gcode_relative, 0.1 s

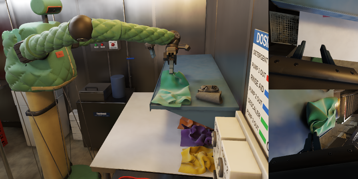R 955 -229 1323, 4 -67 -75, 5 -74 67, 4. L 725 418 1274, 24 0 -97, 0 -100 0, 46. Base. Camera 1104 -1336 1646, -29 89 -34, 96 28 -8

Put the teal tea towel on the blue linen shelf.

T1 G91 G1 X-0.8 Y7.7 Z-0.4 A-1.1 B-0.1 C0.0 S0.0
T2 G91 G1 X-0.3 Y0.7 Z-0.1 A0.0 B0.0 C0.0 S56.5
